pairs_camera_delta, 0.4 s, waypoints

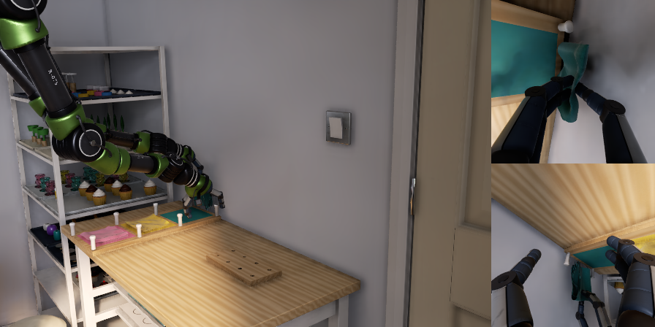R -139 156 1682, 14 72 68, -97 22 -3, 99, tips 0 -59 146, 12 58 147, -12 58 147. L -186 70 1884, 40 79 46, 62 -60 50, 0, tips 0 9 147, 12 -6 148, -12 -7 148. Base. Camera 1383, -3 -98 -21

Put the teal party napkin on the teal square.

R: position x=+0 y=+0 z=+0 grip=+1 thumb thumb_x=+0 thumb_y=+0 thumb_z=+0 index index_x=+0 index_y=+0 index_z=+0 middle middle_x=+0 middle_y=+0 middle_z=+0 | L: position x=+3 y=+7 z=+2 thumb thumb_x=+0 thumb_y=-17 thumb_z=-8 index index_x=+0 index_y=+13 index_z=-6 middle middle_x=+0 middle_y=+13 middle_z=-6 | base forward=+0 left=+0 turn_left=+0.0
